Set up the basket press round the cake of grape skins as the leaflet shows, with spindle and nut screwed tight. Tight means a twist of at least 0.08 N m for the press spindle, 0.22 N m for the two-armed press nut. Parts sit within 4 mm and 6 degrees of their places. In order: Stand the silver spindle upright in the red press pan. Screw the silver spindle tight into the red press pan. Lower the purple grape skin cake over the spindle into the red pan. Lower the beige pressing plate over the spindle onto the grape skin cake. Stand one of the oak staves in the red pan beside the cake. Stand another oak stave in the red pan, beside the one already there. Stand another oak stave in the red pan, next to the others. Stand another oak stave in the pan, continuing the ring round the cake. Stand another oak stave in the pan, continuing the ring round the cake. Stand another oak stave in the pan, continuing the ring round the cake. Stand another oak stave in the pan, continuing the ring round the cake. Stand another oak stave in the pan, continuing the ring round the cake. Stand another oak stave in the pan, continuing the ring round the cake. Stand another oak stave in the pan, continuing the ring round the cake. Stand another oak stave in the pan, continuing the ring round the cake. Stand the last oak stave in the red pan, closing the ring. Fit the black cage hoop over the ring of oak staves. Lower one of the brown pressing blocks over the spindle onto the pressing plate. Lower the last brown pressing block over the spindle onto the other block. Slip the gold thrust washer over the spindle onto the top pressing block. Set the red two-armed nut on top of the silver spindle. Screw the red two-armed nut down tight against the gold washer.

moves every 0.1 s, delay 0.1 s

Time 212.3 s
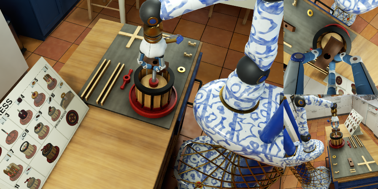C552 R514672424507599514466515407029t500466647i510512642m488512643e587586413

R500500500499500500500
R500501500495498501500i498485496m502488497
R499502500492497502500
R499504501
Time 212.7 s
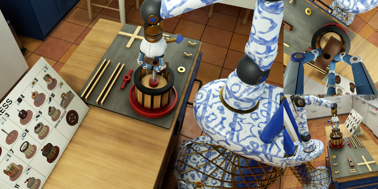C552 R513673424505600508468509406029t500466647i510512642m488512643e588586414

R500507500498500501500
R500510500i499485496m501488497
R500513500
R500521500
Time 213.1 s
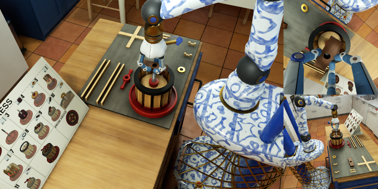C552 R513677424504600506468507406029t500465647i510512643m488511643e586586413

R500528500i500485496m500488497
R500529500
R501526500e488503492
R501519500i501485496m499488497
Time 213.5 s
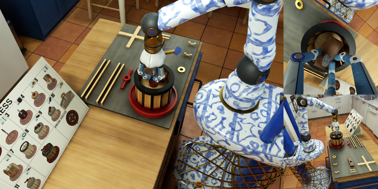C552 R513689424504600506468507406029t500465647i510511643m488511643e581587411

R500511500
R500505501m498488498
hold
R500502500
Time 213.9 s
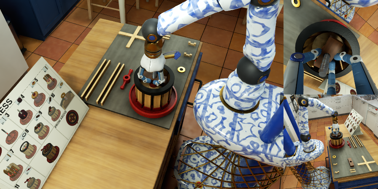C552 R513692424504600506468507406029t500465647i511511642m488511642e580587410

Ri501485497m496487498
Rt500517495i498492498m499494499
Rt500506499i500496500m499497500
R500501500t500499500i501500500m499500500
R500500500t500498500i501500500m499500500
R500498500t500498500i502501500m498501500
R500490501i503501500m497501500
R500479501t500496499i509504501m491504501
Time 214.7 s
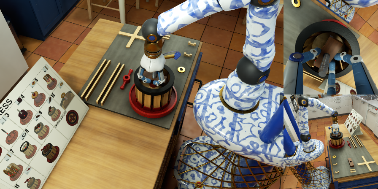C552 R513691424504600506468507406033t500461647i512512642m487512642e581587410

R500465502500501500500t500495499i516506503m485506503
R501457507500503500500t500497500i516506504m485506504
R503461523500512501500t500501500i512504503m489504503
R504473541500521501500t500504500i507502501m494502502
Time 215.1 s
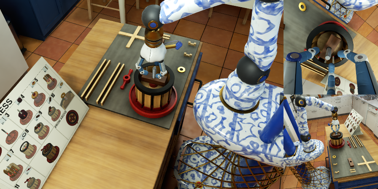C552 R513676426503600506463507407056t500458647i527518646m472518645e588585414

R505491553500527501500t500504500m496501501
R505506560500530502500i502500500
R506514562500531502500
R506515563500532502500i501500500
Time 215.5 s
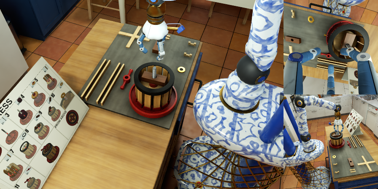C552 R516674450503600503429504430059t500462647i532519646m468519647e583586417

R506515561500532502500
R506515562501532502500e464512508
R506515563501532501500e460516513
R506516562500531501500e460519520
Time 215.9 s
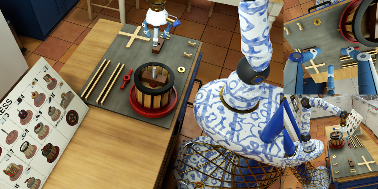C552 R518680477502600502404502472060t500462647i533519646m467519647e568592421

R507522558500529502500e463522525
R506529552500526502500
R504537543500522501500
R503543534501517501500
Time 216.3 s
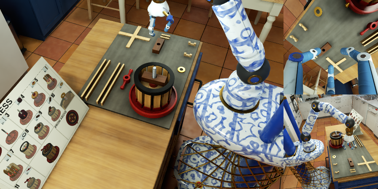C552 R521691501501600500401501513060t500462647i533519646m467519647e552603433

R502546525501513501500
R502545520501510501500
R501537515500507501500
R501525509500505501500
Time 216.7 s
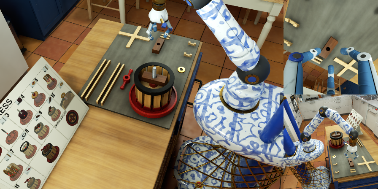C552 R522710511501600500405501531060t500462647i533519646m467519647e545613443

R500513503
hold
R500500500
hold
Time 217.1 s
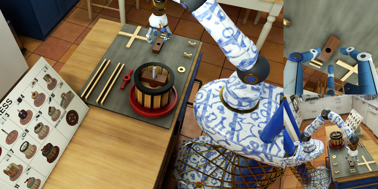C552 R522714513500600500406500534060t500462647i533519646m467519647e544614445

R500501500
R500511500
R500521500500501500500e492510503
R500524500e492512503
R500521500e494510504
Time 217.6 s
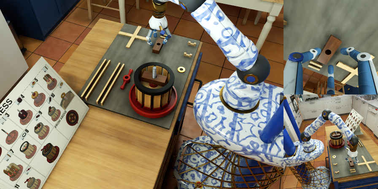C552 R522720513500600500406500535060t500462647i533519646m467519647e541618446

R500512500
R500503500
hold
hold
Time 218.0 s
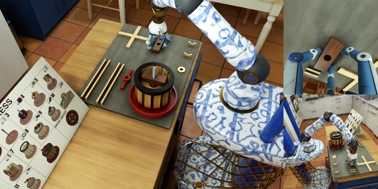C552 R522725513500600500406500535060t500462647i533519646m467519647e541619447

Rt500503500i498499500m502498500
Rt500505500i496498500m504497500
Rt500505500m504497500
Rt500505500i496498500m505498500
Rt500505500i497498500m505498500
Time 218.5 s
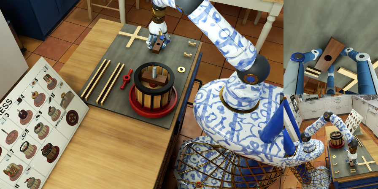C552 R522725513500600500406500535051t500467647i529517646m471517647e541619447

Rt500500499i497497500m501500500
Rt500499500i496497501m499500500
Ri496497500
Rt500503499i498498499m504497499
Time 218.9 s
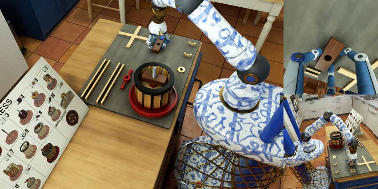C552 R522725513500600500406500535049t500466647i526516647m472517647e541619447

Rt500511497i491494496m512492496
Rt500517494i484490492m519488492
Rt500518494i482488492m518488492
R500498500t500520493i487488493m512488494
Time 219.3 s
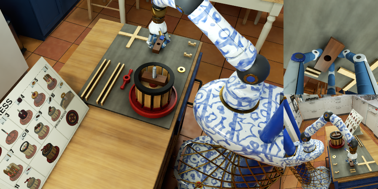C552 R522725513500600500406500535034t500468646i516514643m485514643e541619447

R500490500t500519494i490489494m510489494
R500480499i493490495
R499469490
R497461478500500499500
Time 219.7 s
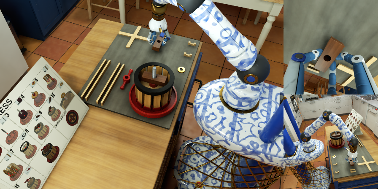C552 R522717512500600500406500535031t500468647i513514642m488514642e543615444

R496458464499500498500
R495459455499500497500e514474461
R494461452499500497500e517476460
R493462451498500497500e521477464
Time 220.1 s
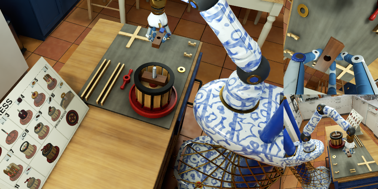C552 R520699494502600500406502535031t500468647i513514642m488514642e550603427

R494461451498500497500e525479468
R494461452498500497500e527481472
R494461451498500497500e529483476
R494463450498500497500
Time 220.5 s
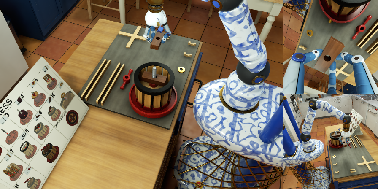C552 R517682473505600498407506535030t500468647i512514642m488514642e563594415

R494466448498500497500
R493470447498500496500
R493480446498500496500
R493491446497500496500
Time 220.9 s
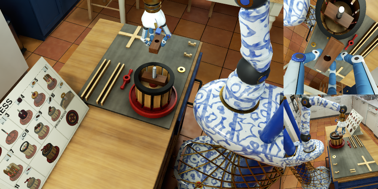C552 R514670450510599496407510535030t500468647i512514642m488514642e575589410

R494499449
R495504455498500498500e504499489
R496506465t500519493i494489496m506488496
R497506475
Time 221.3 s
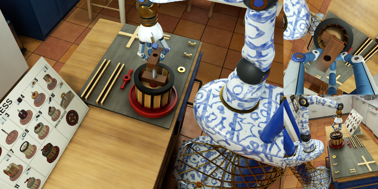C552 R512671431513599494407514535030t500468647i512514642m488514642e578588406

R498503487
hold
hold
hold
R501504501502500503500
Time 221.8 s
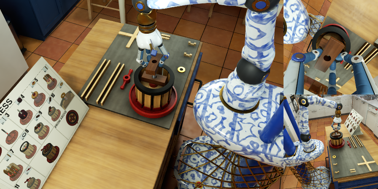C552 R512672427513599494407514535030t500468647i512514642m488514643e578588405

R502508501504500507500
R502508500503500505500
R501508500
R499512500
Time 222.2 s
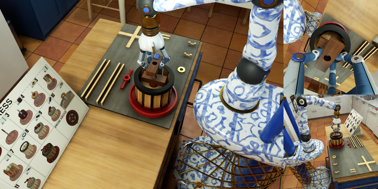C552 R512675428507600498407507535030t500468647i512514642m488514643e582587407

R500515500
R501520500
R500524500
R500520501
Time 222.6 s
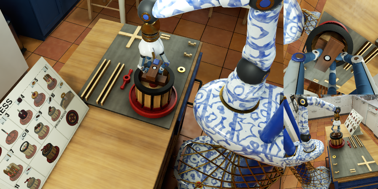C552 R512683428507600498407507535030t500468647i512514642m488514643e578588405

R500512501
R501506500
hold
R500501500i495488496m505487495
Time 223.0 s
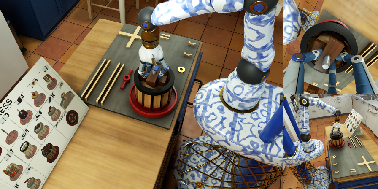C552 R512688428507600498407507535030t500467647i512514642m489514643e576589404

hold
Rt500515495i496491497m504491496
Rt500505499i499497499m501497499
R500500500t500499500i501500500m499500500
R500499500t500499500i501501500m499501500
R500498500t500499499i502501500m498501500
R500493500t500498499i503501500m498501500
R500487500t500495500i509503502m491503502
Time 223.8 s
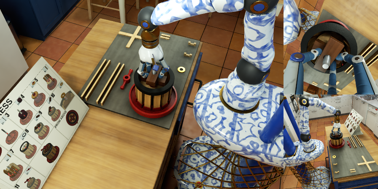C552 R512686428507600498407507535035t500464646i514515642m487515643e577589404

R500485500t500492500i515504503m484504503
R500487500t500496500i515504503m484504503
R500492500t500500499i511502502m488502502
Rt500504500i506501501
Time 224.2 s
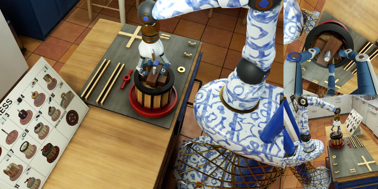C552 R512681428507600498407507535058t500459646i529519646m471519646e580588406

R500499500i504500501m497500501
hold
Rm498500500
Rt500494502i506503502m494503502
Rt500482504i518510504m482510504
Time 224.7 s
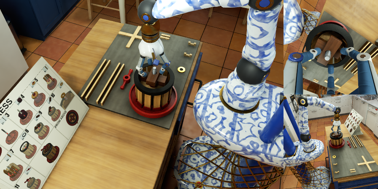C552 R512681428507600498407507535060t500462647i533519647m467519647e580588406

Rt500468502i527516502m473515502
Rt500465499i529517499m471517499
Rt500477497i523513496m477513496
Rt500487497
